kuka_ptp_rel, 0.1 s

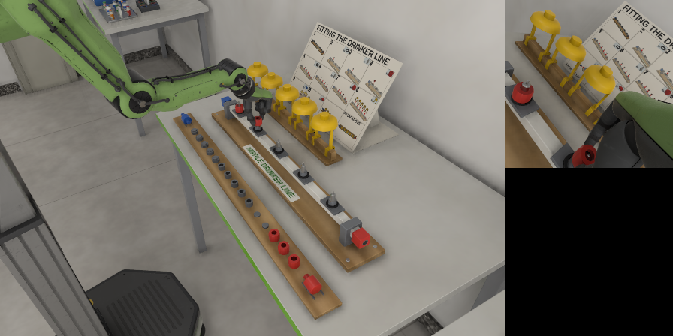R joints 20 -5 64 -47 -9, 590 -93 116, -1 0 -100, 99 15 -1, 11, tips 15 28 124, 15 64 126, 7 45 62, -10 43 56. Torso joints 937. Base. Camera -48 -939 786, 45 63 -63, 78 -62 -7

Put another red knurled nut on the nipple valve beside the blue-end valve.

PTP_REL {A1 0.05, A2 -0.05, A3 -0.51, A4 0.46, A5 -0.01}
GRIP(0.0)
